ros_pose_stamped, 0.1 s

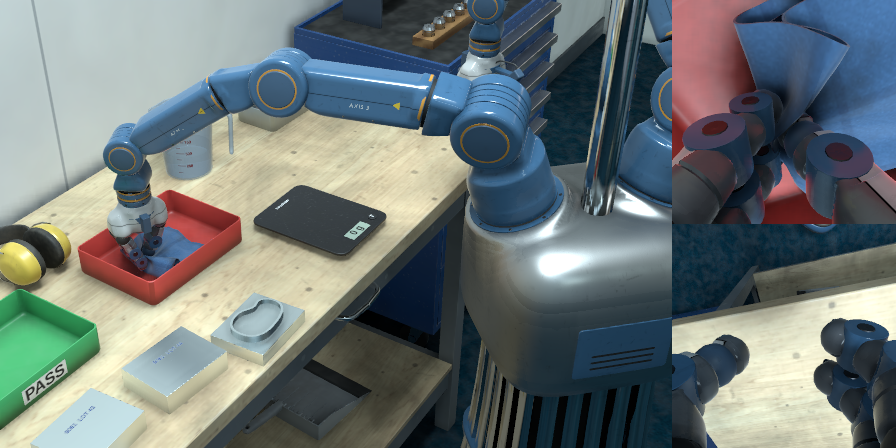R 389 60 197, 0 0 -100, -51 86 0, 40, tips 0 -32 116, 15 30 117, -15 30 118. L 262 738 39, 0 0 -100, 36 -93 0, 0, tips 0 7 118, 16 -10 120, -16 -9 120. Camera -1267 689 1093, 81 -17 -56, -21 -98 -1
right_pose: {position: {x: 0.3885, y: 0.0600, z: 0.1970}, orientation: {x: -0.263, y: 0.965, z: 0.001, w: 0.002}}
right_gripper: {position: 0.0398}
right_thumb: {thumb_x: 0.0000, thumb_y: -0.0322, thumb_z: 0.1162}
right_index: {index_x: 0.0153, index_y: 0.0302, index_z: 0.1173}
right_middle: {middle_x: -0.0149, middle_y: 0.0303, middle_z: 0.1177}
left_pose: {position: {x: 0.2622, y: 0.7375, z: 0.0395}, orientation: {x: 0.983, y: 0.183, z: 0.002, w: 0.001}}
left_gripper: {position: 0.0000}
left_thumb: {thumb_x: 0.0000, thumb_y: 0.0075, thumb_z: 0.1178}
left_index: {index_x: 0.0159, index_y: -0.0101, index_z: 0.1205}
left_middle: {middle_x: -0.0162, middle_y: -0.0094, middle_z: 0.1202}

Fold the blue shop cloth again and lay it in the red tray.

right_pose: {position: {x: 0.3885, y: 0.0601, z: 0.1970}, orientation: {x: -0.263, y: 0.965, z: 0.001, w: 0.002}}
right_gripper: {position: 0.0396}
right_thumb: {thumb_x: 0.0000, thumb_y: -0.0316, thumb_z: 0.1167}
right_index: {index_x: 0.0153, index_y: 0.0303, index_z: 0.1173}
right_middle: {middle_x: -0.0148, middle_y: 0.0304, middle_z: 0.1176}
left_pose: {position: {x: 0.2644, y: 0.7353, z: 0.0458}, orientation: {x: 0.983, y: 0.183, z: 0.002, w: 0.001}}
left_gripper: {position: 0.0003}
left_thumb: {thumb_x: 0.0000, thumb_y: 0.0012, thumb_z: 0.1141}
left_index: {index_x: 0.0152, index_y: -0.0060, index_z: 0.1186}
left_middle: {middle_x: -0.0154, middle_y: -0.0070, middle_z: 0.1196}
